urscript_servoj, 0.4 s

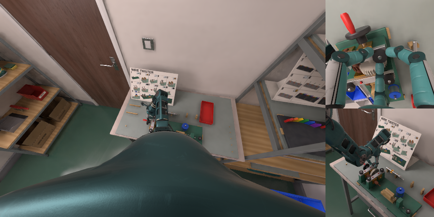R joints -5 24 71 37 -112 69, 471 97 125, 0 0 -100, 57 -82 0, 28, tips 0 -22 152, 19 11 152, -19 11 153. Torso joints 834. Base. Camera 96 4 912, 50 3 -87, 7 -100 0
servoj([-0.0913, 0.4137, 1.2368, 0.6474, -1.9570, 1.2106])
rq_move(207)
set_thumb([0.000, -0.022, 0.152])
set_index([0.019, 0.011, 0.152])
set_middle([-0.019, 0.011, 0.153])
set_torso([0.834])
set_base([0.000, 0.000, 0.0000])

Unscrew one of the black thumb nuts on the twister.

servoj([-0.0913, 0.4131, 1.2376, 0.6473, -1.9588, 1.2122])
rq_move(188)
set_thumb([0.000, -0.028, 0.152])
set_index([0.023, 0.013, 0.153])
set_middle([-0.024, 0.014, 0.152])
